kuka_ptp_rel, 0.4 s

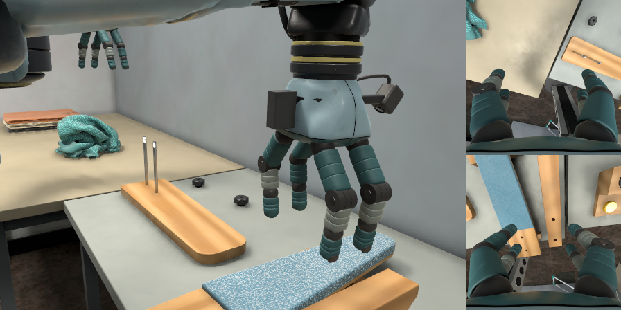R joints 89 125 -80 130 -83 97 -59, 241 -477 967, 0 1 -100, -44 -90 -1, 77, tips 19 -47 131, 19 46 132, -19 46 132, -19 -46 132. L joints 100 44 -72 84 -85 116 -47, 502 242 1097, 0 0 -100, 0 -100 0, 112, tips 19 66 131, 19 -66 131, -19 -66 131, -19 66 131. Torso joints 651. Base. Camera -70 -618 1115, 77 59 -25, 61 -79 1

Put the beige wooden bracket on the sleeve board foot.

R: PTP_REL {A1 0.93, A2 2.59, A3 -5.44, A4 -1.66, A5 -3.15, A6 -3.04, A7 -10.39}
R: GRIP(74.3)
R: SET_thumb({thumb_x 0.0, thumb_y -0.4, thumb_z 0.3})
R: SET_index({index_x 0.0, index_y 2.6, index_z -1.1})
R: SET_middle({middle_x 0.0, middle_y 2.6, middle_z -1.1})
R: SET_ring({ring_x 0.0, ring_y -2.6, ring_z -0.7})
L: PTP_REL {A1 0.10, A2 0.04, A3 -0.36, A4 -0.05, A5 0.09, A6 -0.26, A7 -0.09}
